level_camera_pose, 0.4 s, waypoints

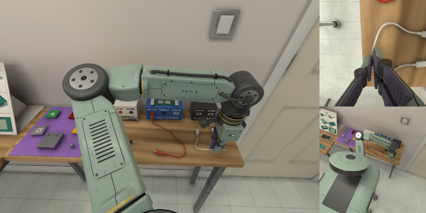R 201 448 293, 0 100 0, 3 0 100, 2. Base. Head 0 41. Camera 515, 0 66 75, 100 0 0
R550612323500600500503500600002 B500500500 E500500

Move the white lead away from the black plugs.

R550620321500600500503500600000
